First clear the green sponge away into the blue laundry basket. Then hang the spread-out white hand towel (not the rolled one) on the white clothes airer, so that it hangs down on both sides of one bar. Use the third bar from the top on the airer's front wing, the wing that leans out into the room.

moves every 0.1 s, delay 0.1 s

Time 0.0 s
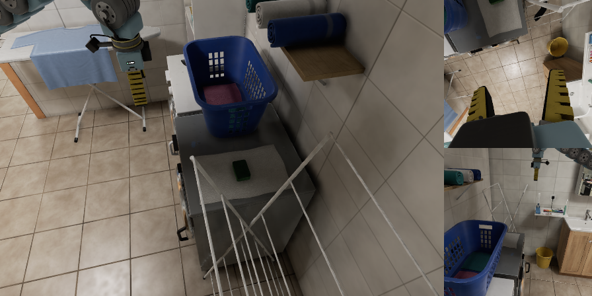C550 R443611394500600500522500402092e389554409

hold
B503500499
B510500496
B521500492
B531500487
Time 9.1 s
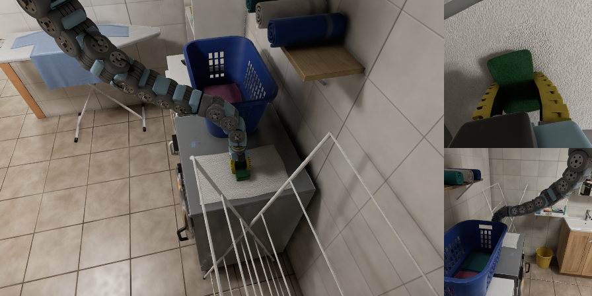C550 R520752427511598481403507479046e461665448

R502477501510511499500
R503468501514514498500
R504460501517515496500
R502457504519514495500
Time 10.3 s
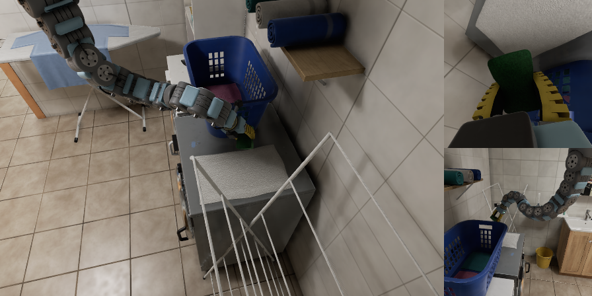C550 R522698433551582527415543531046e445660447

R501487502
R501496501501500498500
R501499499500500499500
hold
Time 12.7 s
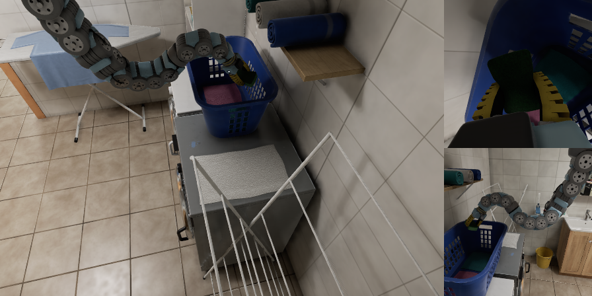C550 R523687512550584520460544420046e440661494

R483542523491492510500
R485544518492493512500
R485546515493494513500
R487543511493496513500
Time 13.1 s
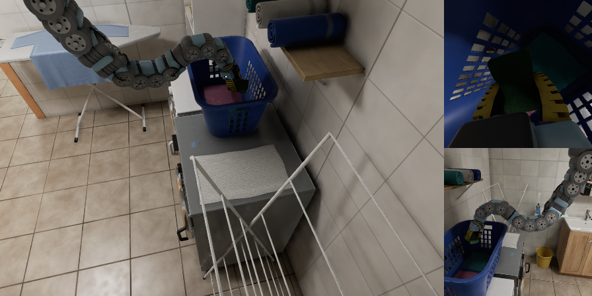C550 R516708521533594513463526411046e442664499

R488541509494497513500
R491540508495498511500
R492541506496498510500
R493540506497499509500
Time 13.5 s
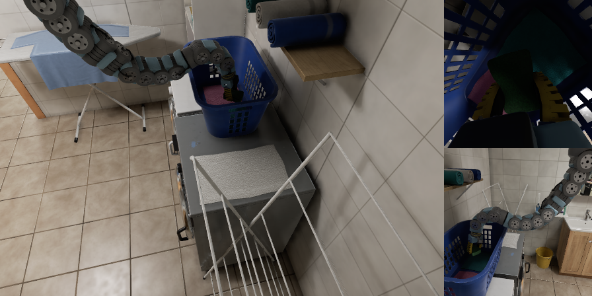C550 R511727525515599506463511408046e448665502

R494539505498501507500
R493540506499502505500
R496537505500504503500
R497529504501505501500
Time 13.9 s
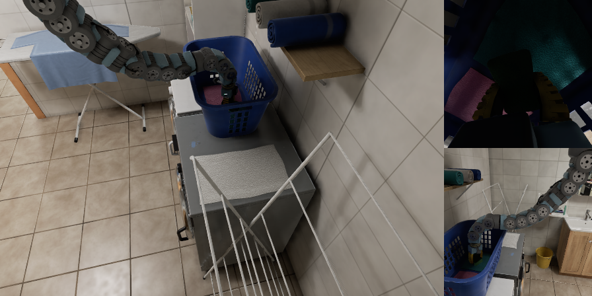C550 R509745527506600502460504409046e454664504

R497521502502504500530
R499511502502503500500
hold
hold
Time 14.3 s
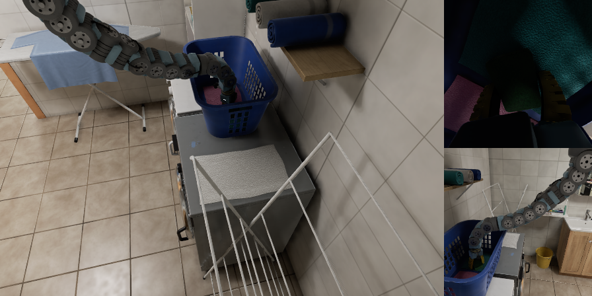C550 R508751528505600503456505411075e456665503

hold
hold
R501491501502502501500
R501481502504504502500
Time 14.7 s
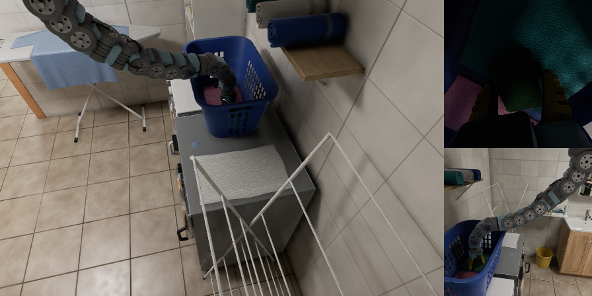C550 R508749528505600505454507411076e456665503

R501470503507506503500
R503461504509507503500
R503455503511507502500
R504453503512507500503
